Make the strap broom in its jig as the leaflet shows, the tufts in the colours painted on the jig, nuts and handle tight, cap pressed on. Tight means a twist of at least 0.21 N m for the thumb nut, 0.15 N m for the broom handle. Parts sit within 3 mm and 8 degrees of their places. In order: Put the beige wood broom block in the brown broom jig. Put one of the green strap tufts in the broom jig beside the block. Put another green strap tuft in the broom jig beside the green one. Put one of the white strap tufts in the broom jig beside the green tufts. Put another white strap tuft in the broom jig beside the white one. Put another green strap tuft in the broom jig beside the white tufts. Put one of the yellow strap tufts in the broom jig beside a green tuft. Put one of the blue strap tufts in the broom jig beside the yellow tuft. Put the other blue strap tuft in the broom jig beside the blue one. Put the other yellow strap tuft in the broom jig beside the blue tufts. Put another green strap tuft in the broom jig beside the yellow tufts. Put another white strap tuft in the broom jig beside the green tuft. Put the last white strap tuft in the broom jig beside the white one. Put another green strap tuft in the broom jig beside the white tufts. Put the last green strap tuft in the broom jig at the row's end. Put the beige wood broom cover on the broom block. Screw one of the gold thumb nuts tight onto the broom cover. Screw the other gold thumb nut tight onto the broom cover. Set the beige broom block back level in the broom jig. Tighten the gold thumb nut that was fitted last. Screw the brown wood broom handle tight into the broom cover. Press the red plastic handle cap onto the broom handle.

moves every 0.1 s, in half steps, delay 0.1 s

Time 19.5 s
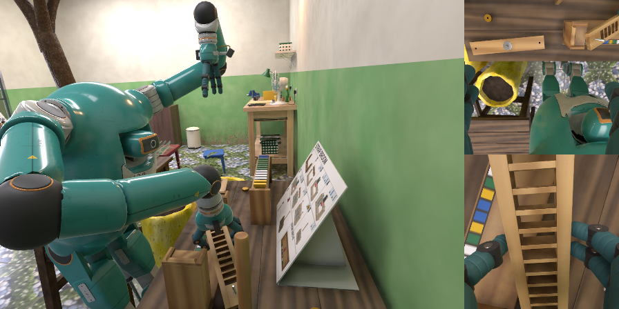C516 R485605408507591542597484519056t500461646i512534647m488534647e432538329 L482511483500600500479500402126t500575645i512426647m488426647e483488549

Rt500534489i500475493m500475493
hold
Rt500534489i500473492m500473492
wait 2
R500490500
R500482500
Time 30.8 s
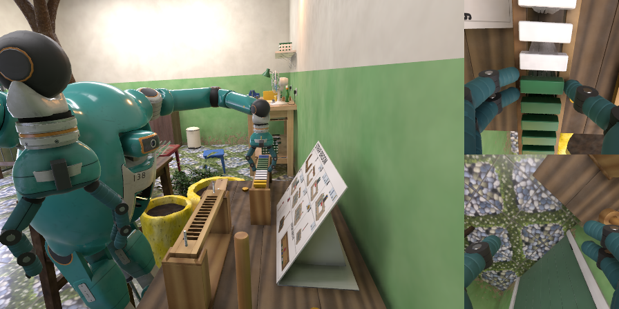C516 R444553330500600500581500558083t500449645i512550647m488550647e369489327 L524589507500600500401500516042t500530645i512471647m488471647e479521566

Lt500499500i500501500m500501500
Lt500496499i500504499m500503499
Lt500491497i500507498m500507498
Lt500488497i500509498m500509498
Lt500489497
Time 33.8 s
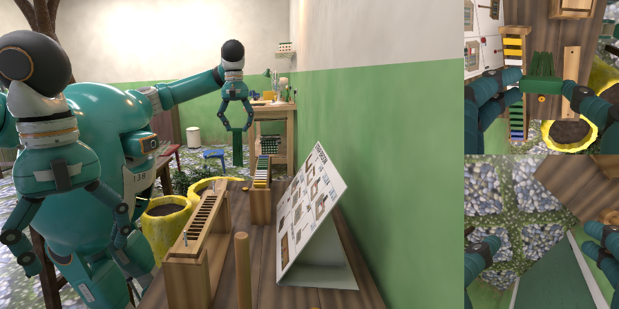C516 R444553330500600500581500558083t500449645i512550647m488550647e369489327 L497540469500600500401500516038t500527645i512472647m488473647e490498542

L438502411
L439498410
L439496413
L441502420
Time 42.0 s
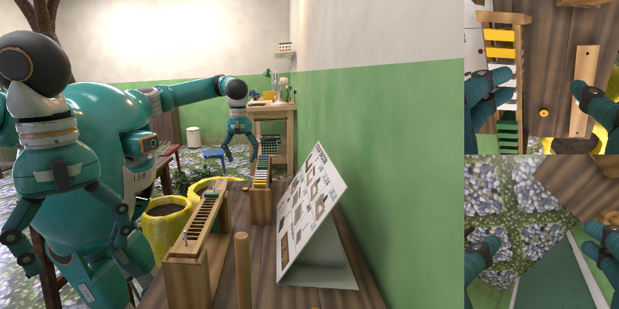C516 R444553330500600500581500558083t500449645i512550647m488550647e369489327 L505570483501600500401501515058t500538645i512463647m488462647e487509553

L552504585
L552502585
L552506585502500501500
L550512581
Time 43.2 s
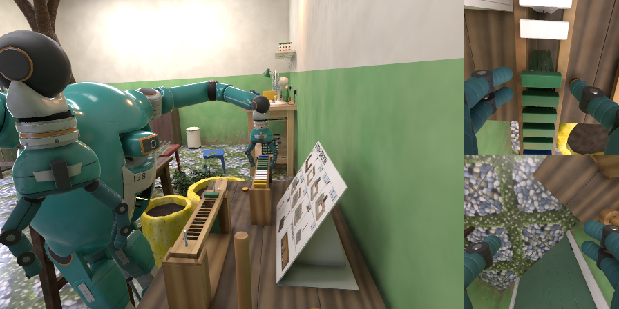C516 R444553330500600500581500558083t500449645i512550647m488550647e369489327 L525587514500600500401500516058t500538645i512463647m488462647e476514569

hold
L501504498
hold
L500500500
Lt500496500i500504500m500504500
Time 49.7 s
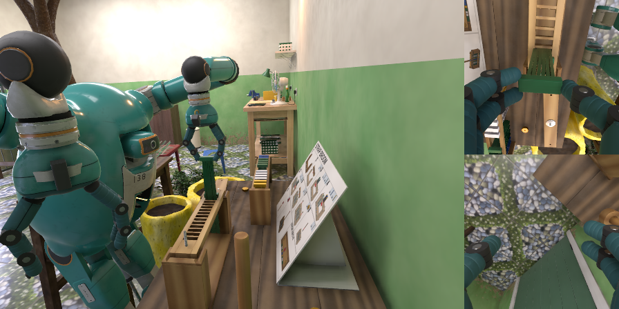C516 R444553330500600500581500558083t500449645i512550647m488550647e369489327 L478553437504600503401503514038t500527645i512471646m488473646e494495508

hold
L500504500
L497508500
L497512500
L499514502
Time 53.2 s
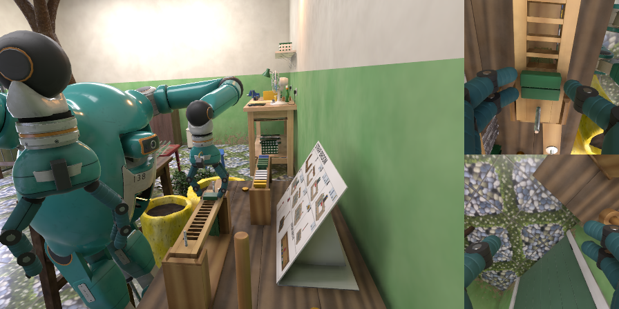C516 R444553330500600500581500558083t500449645i512550647m488550647e369489327 L477582437504600503401503514051t500534646i512465647m488466646e498512506

hold
Li500499500
Lt500501500
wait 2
L500492500
L500480500e496482502
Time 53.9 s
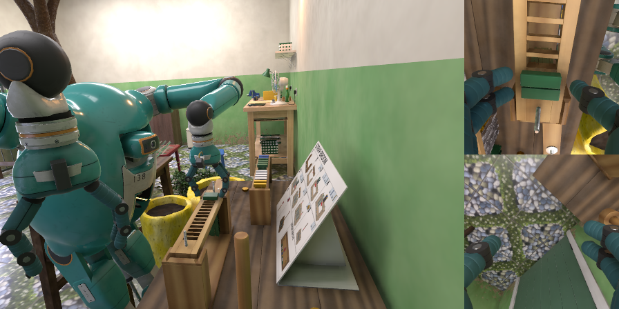C516 R444553330500600500581500558083t500449645i512550647m488550647e369489327 L478581437504600503401503514058t500538645i512463647m488463646e497511506

L500460500
L504444501
L521448522500500503500
L543456545
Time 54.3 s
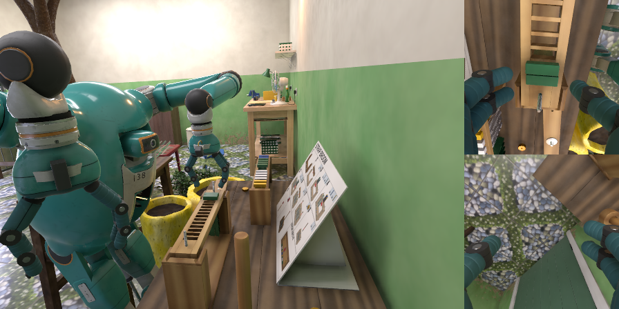C516 R444553330499600500581500558083t500449645i512550647m488550647e370489327 L479571439503600503401503514058t500538645i512463647m488463646e497505509

L561478567499500502500
L571498578499502502500
L573506579499502502500
L572506576
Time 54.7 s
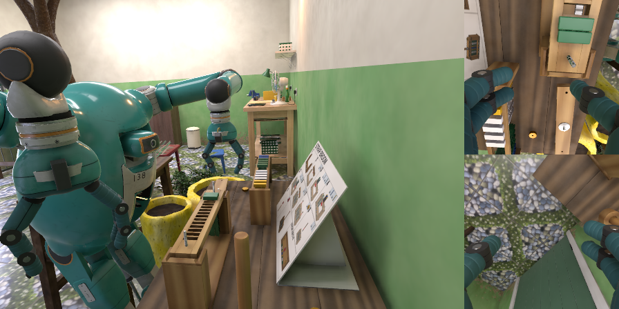C516 R444553330500600500581500558083t500449645i512550647m488550647e369489327 L494569454502600501401502515058t500538645i512463647m488463646e495505528

L572506576499500502500e482502573
L574508577
L574508577499500502500
L569510574
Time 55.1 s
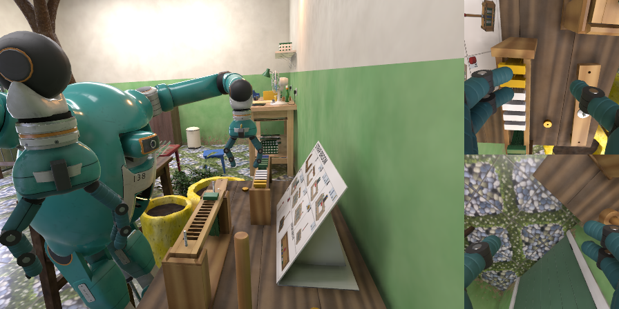C516 R444553330500600500581500558083t500449645i512550647m488550647e369489327 L510570470500600500401500515058t500538645i512463647m488463646e492507543

L558526562
L545542546500502500500
L526552526
L510556510
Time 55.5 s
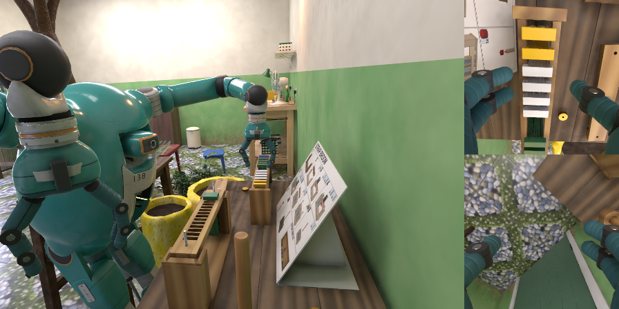C516 R444553330500600500581500558083t500449645i512550647m488550647e369489327 L519578481500600500401500516058t500538645i512463647m488463646e490511549

L502552501
L498544499e501514498
L497534500
L498522499
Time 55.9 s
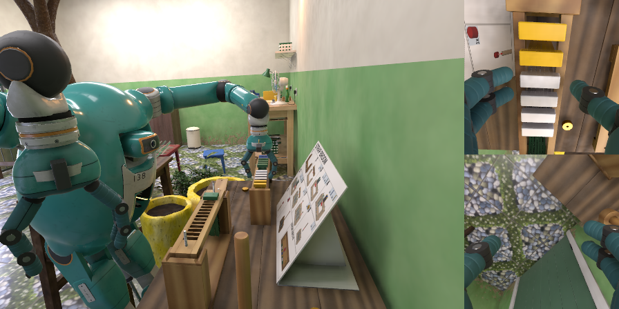C516 R444553330500600500581500558083t500449645i512550647m488550647e369489327 L520587481500600500401500516058t500538645i512463647m488463646e490515548

L498512499
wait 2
Lt500496500i500504500m500504500
Lt500495500i500505500m500505500
Lt500495500i500505500
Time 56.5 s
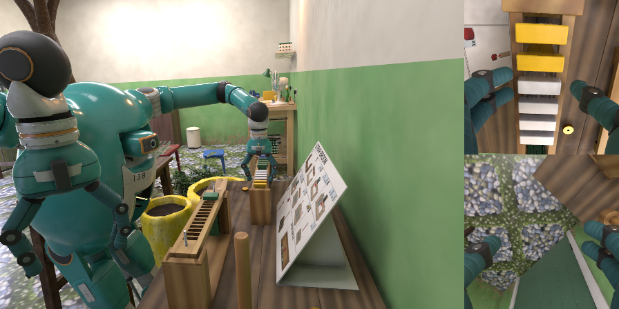C516 R444553330500600500581500558083t500449645i512550647m488550647e369489327 L519589481500600500401500516055t500537646i512465647m488465646e490516548

Lt500495500i500505500m500505500
Lt500495500i500505500m500505500
Lt500495500i500505500m500505500
Lt500495500i500501500m500505500
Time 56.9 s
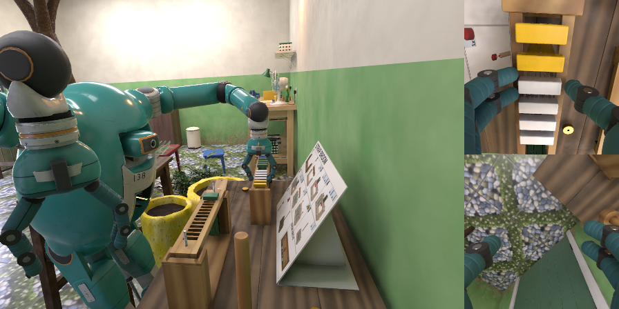C516 R444553330500600500581500558083t500449645i512550647m488550647e369489327 L519589481500600500401500516044t500531646i512469647m488470646e490516548

Lt500495500m500499500
Lt500496499i500504499m500502499
Lt500493498i500507499m500506499
Lt500491497i500511498m500511498
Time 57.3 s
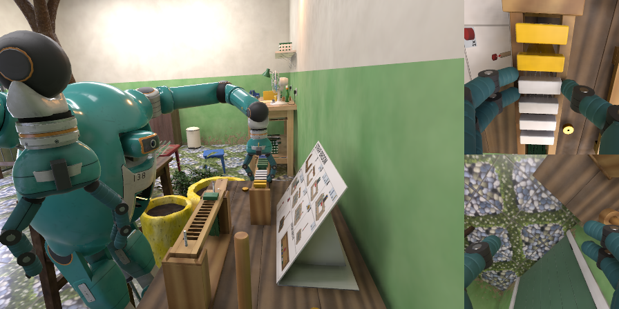C516 R444553330500600500581500558083t500449645i512550647m488550647e369489327 L519589481500600500401500516040t500527646i512470647m488470647e490516548

Lt500491497i500508498m500511498
Lt500490497i500508498m500512497
Lt500489497
Lt500493498i500503499m500509498
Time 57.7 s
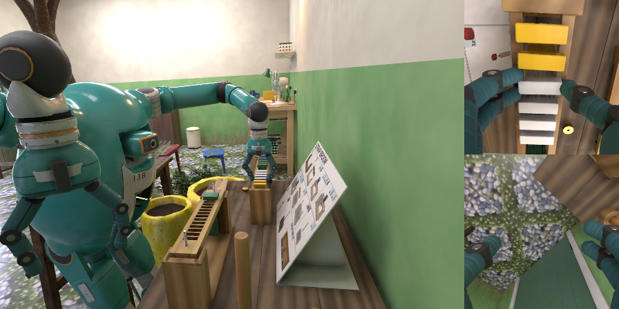C516 R444553330500600500581500558083t500449645i512550647m488550647e369489327 L519589481500600500401500516037t500527645i512474646m488471646e490516548

Li500503500
L500492500
L502482501
L502472501
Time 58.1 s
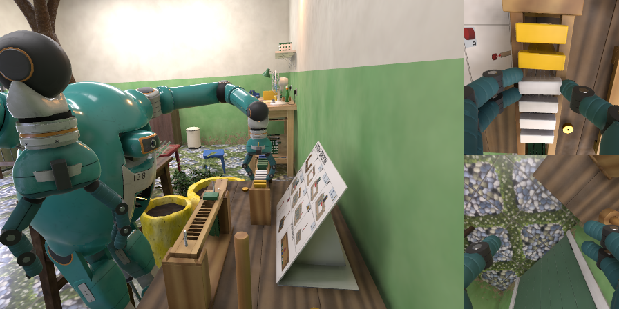C516 R444553330500600500581500558083t500449645i512550647m488550647e369489327 L520587481500600500401500516038t500527645i512473646m488471646e490515548

L502466501
L500452500
L500440500
L500426500
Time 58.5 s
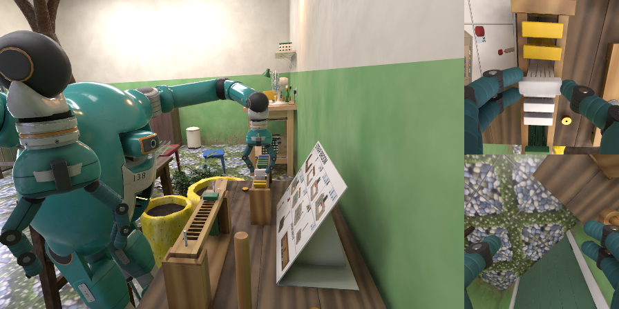C516 R444553330500600500581500558083t500449645i512550647m488550647e369489327 L520577481500600500401500516038t500527645i512473646m488471646e489511549

L500416500
L501412498
L500410500e493456497
L498412499
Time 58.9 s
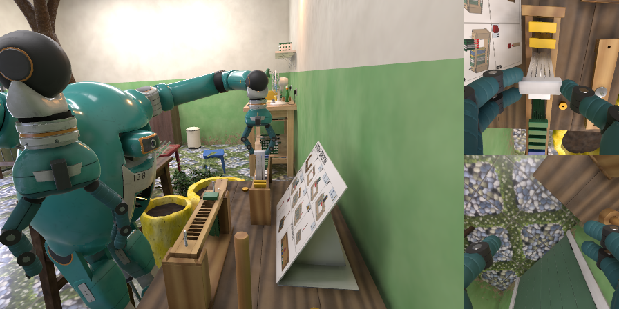C516 R444553330500600500581500558083t500449645i512550647m488550647e369489327 L520561481500600500401500516038t500527645i512473646m488471646e488505549

L493416492
L477428471
L459440449
L441466432500498500500
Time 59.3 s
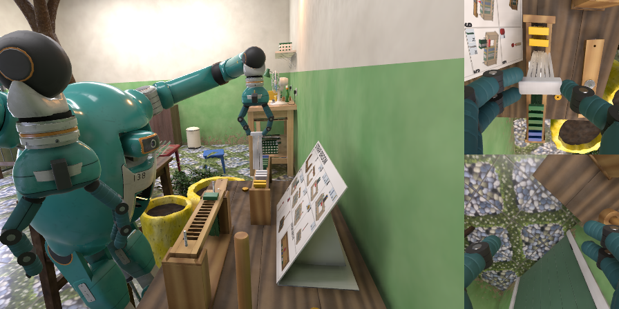C516 R444553330500600500581500558083t500449645i512550647m488550647e369489327 L515543475500600500401500516038t500527645i512474646m488471646e488495544

L432486425e513478452
L427496421501500498500
L430496421
L431494419498500499500
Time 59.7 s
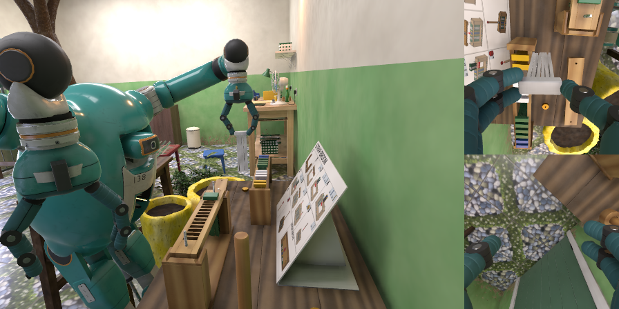C516 R444553330500600500581500558083t500449645i512550647m488550647e369490327 L500541459502600501401502515038t500527645i512474646m488471646e491491532

L433500421
L431500419
L433500421500498500500e498480419
L440506428
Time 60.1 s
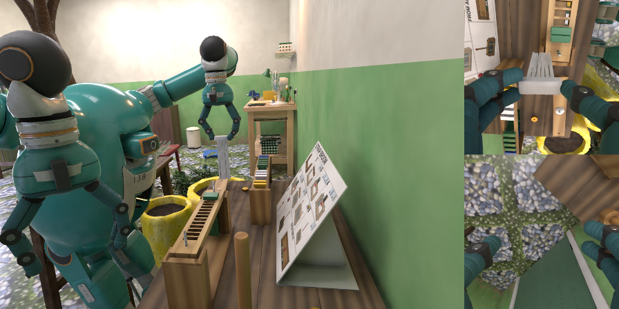C516 R444553330499600500581500558083t500449645i512550647m488550647e370489327 L485541442502600500401502515038t500527645i512474646m488471646e492488516

L451516440
L470536463500500500500
L488540486
L497536497
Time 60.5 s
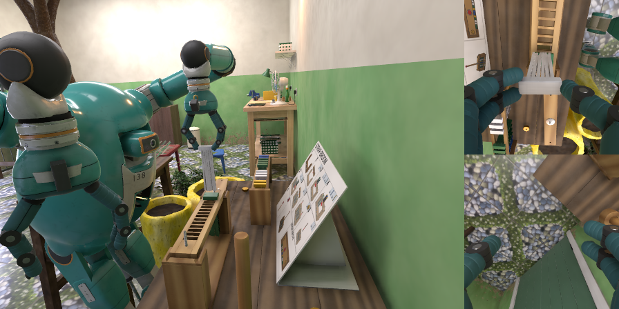C516 R444553330499600500581500558083t500449645i512550647m488550647e370489327 L478547433503600501401502514038t500527645i512474646m488471646e492489506

L497526500
L498512499
hold
hold
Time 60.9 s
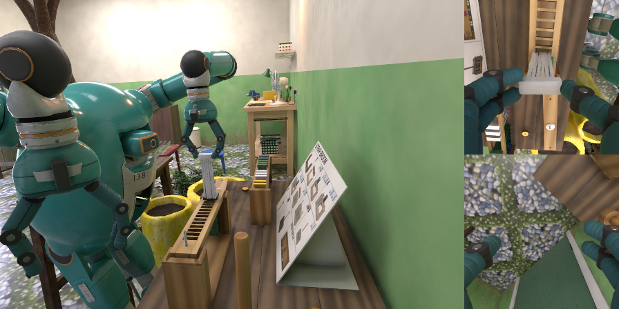C516 R444553330500600500581500558083t500449645i512550647m488550647e369489327 L477550433502600501401502514038t500527645i512474646m488471646e493491506

L502500501
hold
hold
L497506497500504500500
L494510495499508502500
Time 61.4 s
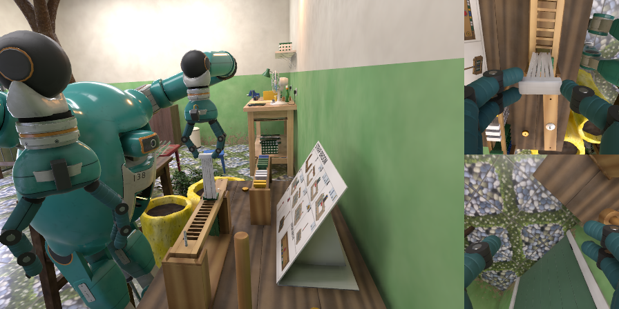C516 R444553330500600500581500558083t500449645i512550647m488550647e369489327 L477550433502600500401502515038t500527645i512474646m488471646e493491506

L495514496
L498512499
L500508500
hold
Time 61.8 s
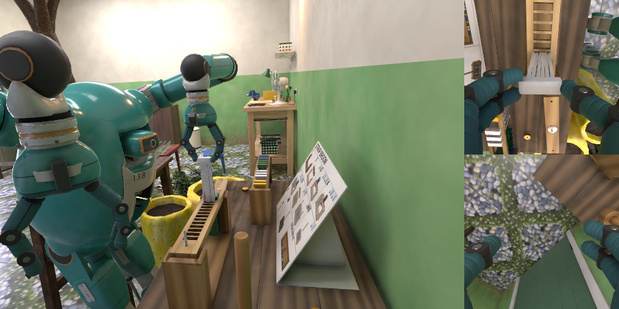C516 R444553330500600500581500558083t500449645i512550647m488550647e369489327 L477553432502600500402502518038t500527645i512474646m488471646e493493505

hold
L500506500
L502510501
L500512500
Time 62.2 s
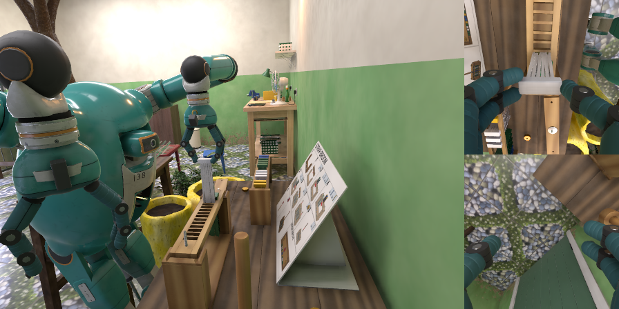C516 R444553330500600500581500558083t500449645i512550647m488550647e369489327 L477554433502600500402502518037t500527645i512474646m488471646e494494505

L500512500
hold
hold
L500500500
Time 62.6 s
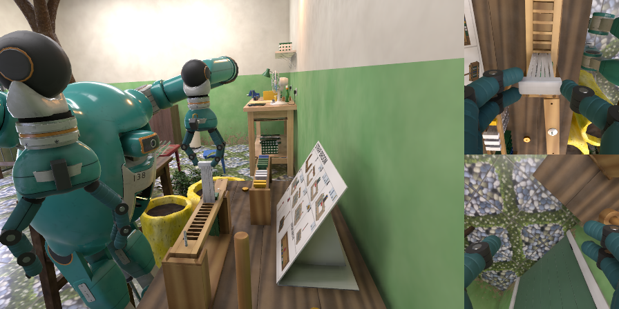C516 R444553330500600500581500558083t500449645i512550647m488550647e369489327 L477556432502600500402502518037t500527645i512474646m488471646e494495505

hold
L500502500
L500510500
L500520500
L500534500
L497546500e505516497
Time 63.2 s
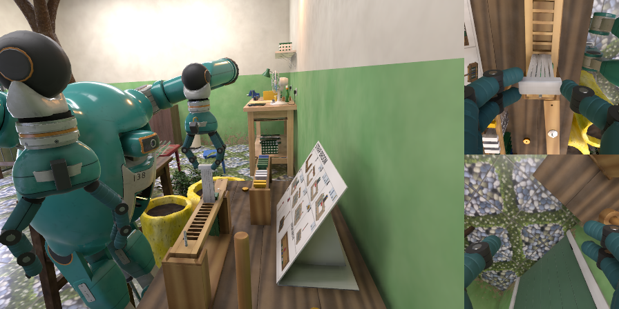C516 R444553330500600500581500558083t500449645i512550647m488550647e369489327 L477560433502600500402502518037t500527645i512474646m488471646e494497505

L497552500
L500552500
L501552498
L503554500
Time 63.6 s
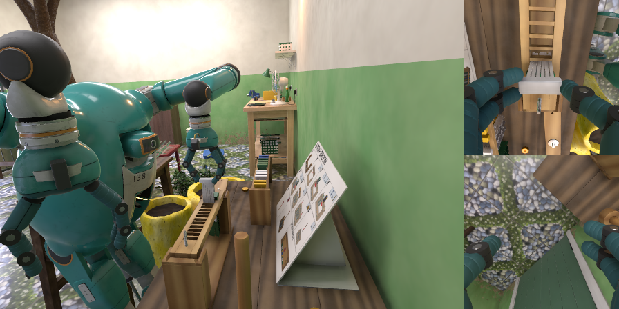C516 R444553330500600500581500558083t500449645i512550647m488550647e369489327 L477571432502600500402502518037t500527645i512474646m488471646e496502504

L502548501
L500538500
L498528499
L500518500
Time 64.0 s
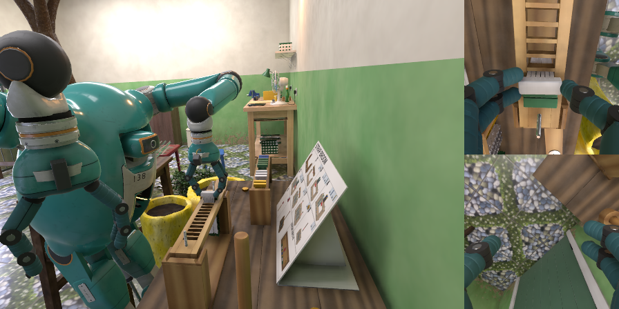C516 R444553330500600500581500558083t500449645i512550647m488550647e369489327 L477580432502600500402502518037t500527645i512474646m488471646e497507503

L500510500
hold
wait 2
Lt500496499i500501499m500505499
Lt500501500i500501500m500501500
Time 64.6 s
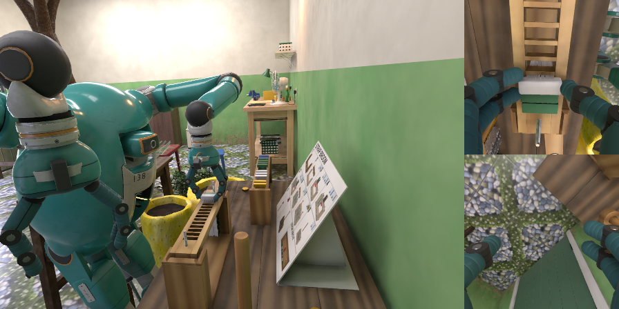C516 R444553330500600500581500558083t500449645i512550647m488550647e369489327 L477581432502600500402502518037t500527645i512474646m488471646e497508503

Lt500502500i500498500m500498500
Lt500503500i500497500m500497500
Lt500503500i500495500m500496500
Lt500508500i500491500m500492500
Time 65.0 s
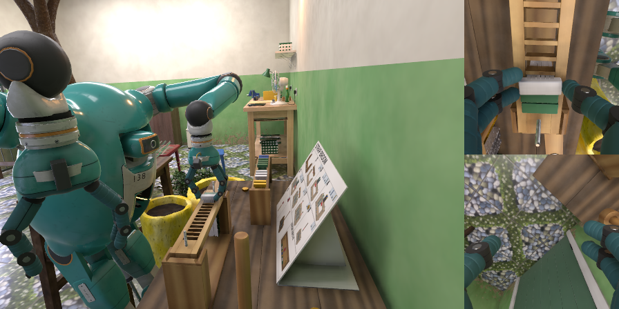C516 R444553330500600500581500558083t500449645i512550647m488550647e369489327 L477581432502600500402502518041t500529645i512472646m488469646e497508503

Lm500495500
Lt500506500i500494500
Lm500499500
hold
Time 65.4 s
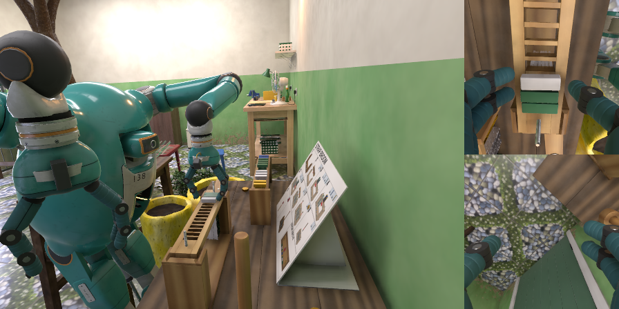C516 R444553330500600500581500558083t500449645i512550647m488550647e369489327 L477581432502600500402502518056t500537645i512464646m488464646e497508503

hold
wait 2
L500492500
L501480498
L503460500
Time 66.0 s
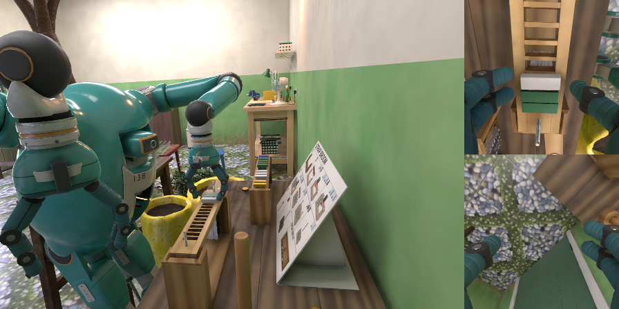C516 R444553330500600500581500558083t500449645i512550647m488550647e369489327 L477580432502600500402502518057t500538645i512463646m488464646e496507503

L505446504
L518446525
L538458548
L556478571
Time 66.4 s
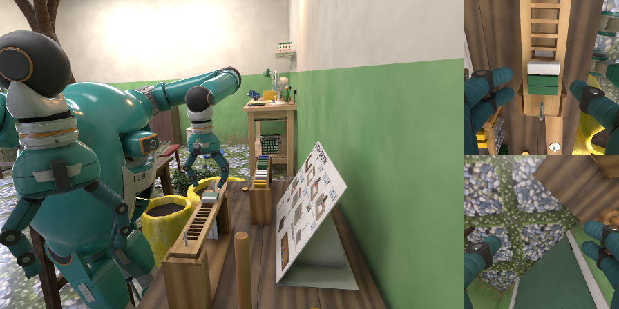C516 R444553330500600500581500558083t500449645i512550647m488550647e369489327 L480570436502600500402502518057t500538645i512463646m488464646e496502510

L562496583e494496590
L565504585502498501500
L563506581
L561508580
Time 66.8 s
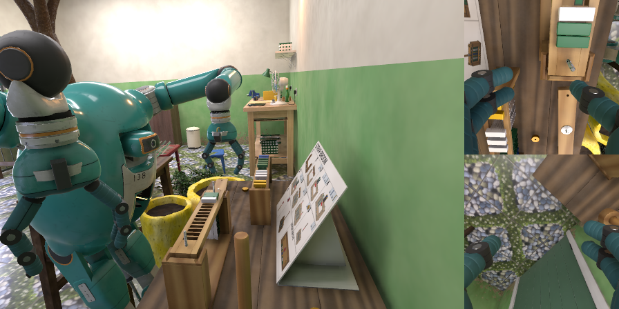C516 R444553330500600500581500558083t500449645i512550647m488550647e369489327 L493568453501600500401501517057t500538645i512463646m488464646e495502529

L563504581500500500500
L563504584
L565506585500498500500e476502565
L565506583
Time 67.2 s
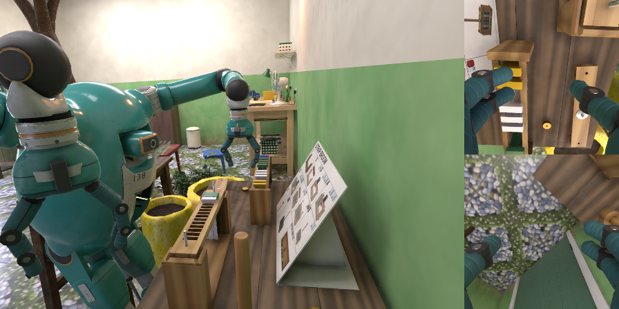C516 R444553330500600500581500558083t500449645i512550647m488550647e369489327 L505569468501600500401501517057t500538645i512463646m488464646e491504542

L561508580502498501500
L551524567
L538544548
L521556525500500500500
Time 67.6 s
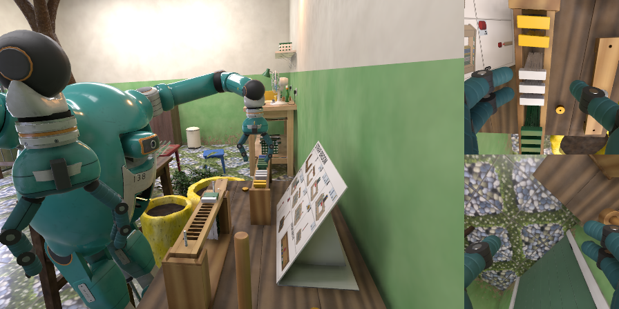C516 R444553330500600500581500558083t500449645i512550647m488550647e369489327 L519574486500600500401500516057t500538645i512463646m488464646e487507553

L508556506
L500554500
L500544500e504514495
L500534500
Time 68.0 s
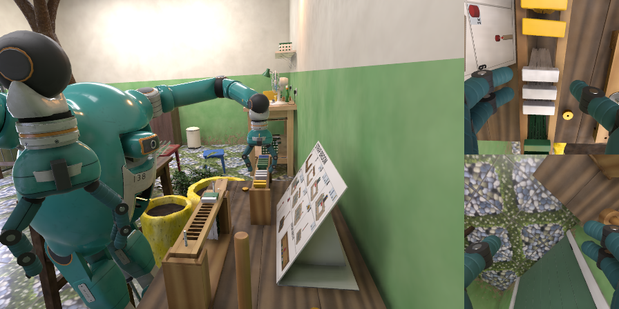C516 R444553330500600500581500558083t500449645i512550647m488550647e369489327 L521585488500600500401500516057t500538645i512463646m488464646e488512553

L501520498
L500512500
L500504500
hold
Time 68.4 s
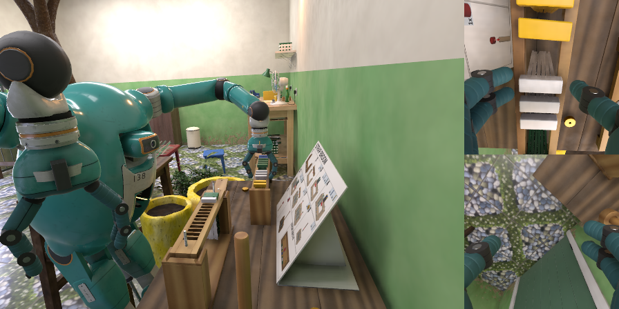C516 R444553330500600500581500558083t500449645i512550647m488550647e369489327 L521589488500600500401500516057t500538645i512463646m488464646e488513552

hold
L498498499
L500498497
hold
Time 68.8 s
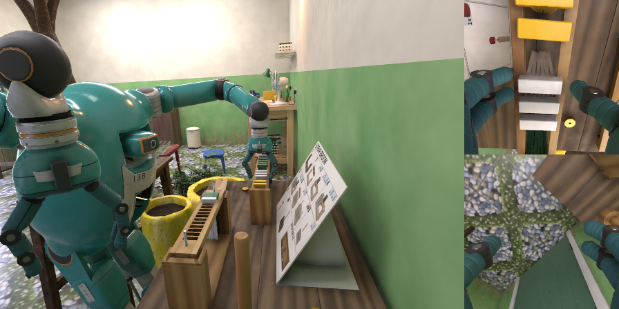C516 R444553330500600500581500558083t500449645i512550647m488550647e369489327 L521589487500600500401500516057t500538645i512463646m488464646e488513552

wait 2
Lt500495500i500505500m500505500
hold
Lt500495500m500505500
Lt500495500i500505500m500505500
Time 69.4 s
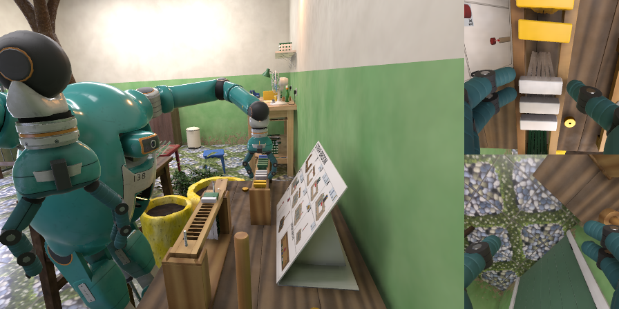C516 R444553330500600500581500558083t500449645i512550647m488550647e369489327 L521589487500600500401500516050t500534645i512467646m488467647e488513552

Lt500495500i500505500m500505500
Lt500495500i500505500m500505500
Lt500495500i500500501m500501500
Lt500495500m500499500
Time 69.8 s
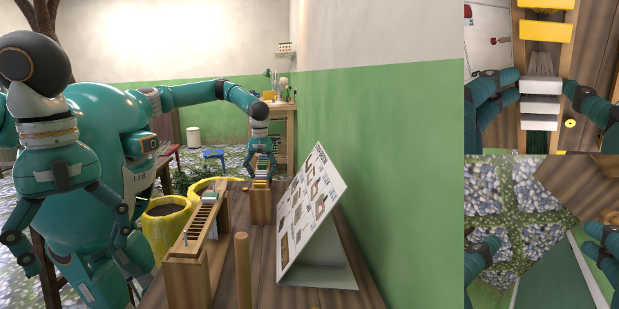C516 R444553330500600500581500558083t500449645i512550647m488550647e369489327 L521589487500600500401500516041t500529645i512470647m488470647e488513552

Lt500497499i500503499m500503499
Lt500494498i500508498m500508498
Lt500491497i500511497m500511498
hold
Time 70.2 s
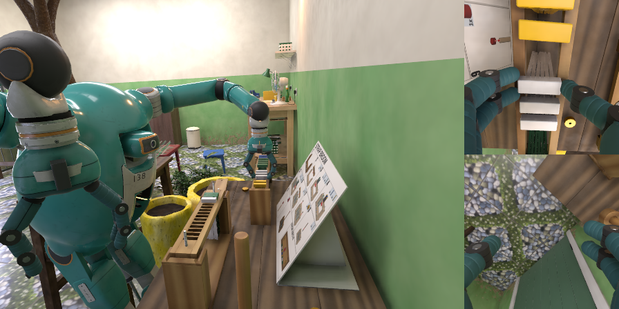C516 R444553330500600500581500558083t500449645i512550647m488550647e369489327 L521589487500600500401500516040t500527645i512470647m488470646e488513552

Lm500511498
L498496499
L498488499t500491498
L498478499
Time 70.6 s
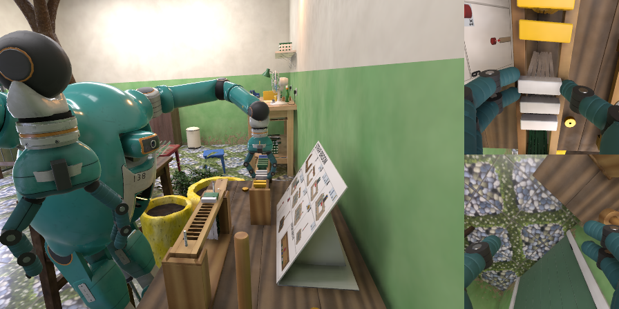C516 R444553330499600500581500558083t500449645i512550647m488550647e370489327 L521588487500600500401500516038t500527645i512472646m488471647e488512552

L500468500
L500458500
L501444498
L501430498
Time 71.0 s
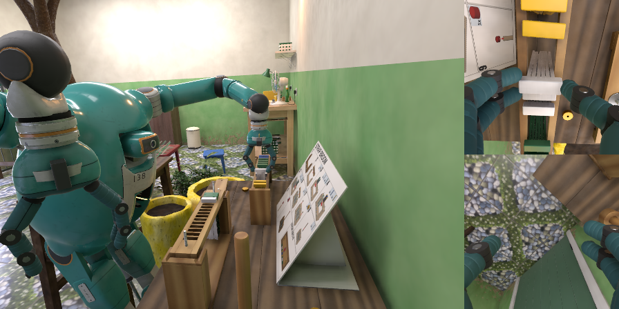C516 R444553330500600500581500558083t500449645i512550647m488550647e369489327 L521581487500600500401500516038t500527645i512472646m488472647e487510553

L502418501
L502412501e490458500
L502412501
L500412497
